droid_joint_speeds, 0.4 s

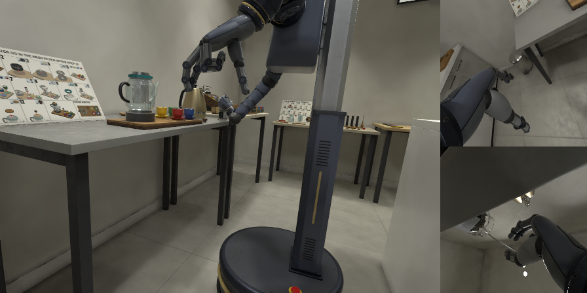R joints 33 53 -89 82 -58 -113 38, 456 -507 934, 2 -90 44, 95 15 28, 25, tips 15 27 125, 23 67 125, 6 68 125, -10 40 66, -22 39 60. L joints 63 146 -111 128 109 -12 -27, 143 539 957, 0 0 -100, -97 -26 0, 96, tips 15 12 123, 24 -106 124, 7 -106 126, -10 -40 66, -21 -39 60. Torso joints 744. Base. Camera -37 1022 931, 32 -93 -19, -94 -33 7

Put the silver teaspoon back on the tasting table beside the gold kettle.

[-0.11, 0.05, 0.20, -0.01, -0.07, 0.10, 0.00, 0.80, 0.000, 0.004, -0.002, 0.000, -0.004, -0.001, -0.001, -0.009, -0.001, 0.003, 0.000, 0.000, 0.001, 0.000, 0.000, 0.00, -0.01, -0.01, 0.00, 0.00, 0.01, 0.00, 0.00, 0.000, 0.000, 0.000, 0.000, 0.000, 0.000, 0.000, 0.000, 0.000, 0.000, 0.000, 0.000, 0.000, 0.000, 0.000, 0.002, 0.000, 0.000, 0.000]
